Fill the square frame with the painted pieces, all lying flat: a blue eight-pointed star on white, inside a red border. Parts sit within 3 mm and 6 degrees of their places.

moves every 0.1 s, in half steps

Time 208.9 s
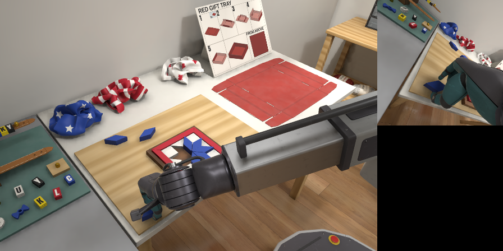C540 R481668363499600501450499587020t515520622i515574623m506536586r491532579l482532570e522611346

R502504502
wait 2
Rt500502500i500499500
Rt500505500i500496500
Rt500505500
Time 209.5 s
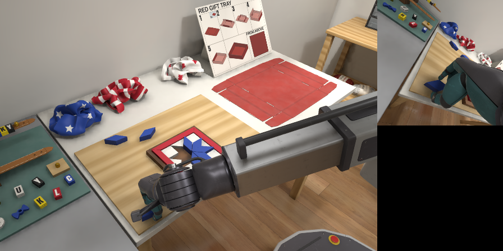C540 R481668363499600501450499587018t515522622i515573623m506536586r491532579l482532570e522612346

Rt500505500i500496500
Rt500504500i500496500
Rt500504500i500496500
Rt500504500i500495500
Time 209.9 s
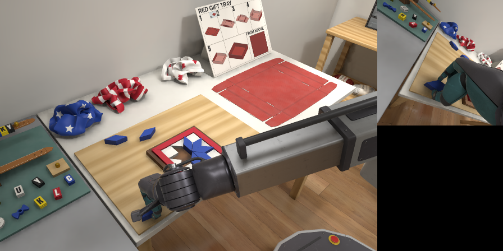C540 R481668363499600501450499587010t515527622i515569623m506536586r491532579l482532570e522612346

Rt500501500i500499500
Rt500504498i500495499m500500499r500499498
Rt500508498i501492499m500498496r500499496l501499497
Rl501499496
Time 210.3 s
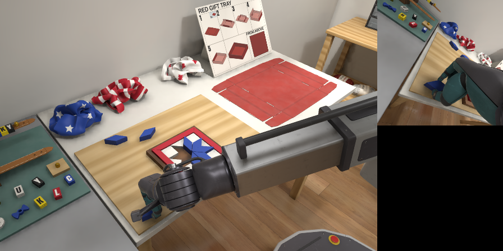C540 R481668363499600501450499587008t515528622i515567623m506535584r492531577l482532569e522612346

Ri501492499m500498496r500499496
Rt501507498m500498496r500499496l501499496
Rm500499496r500499496l501499496
Rm500499496r500499496
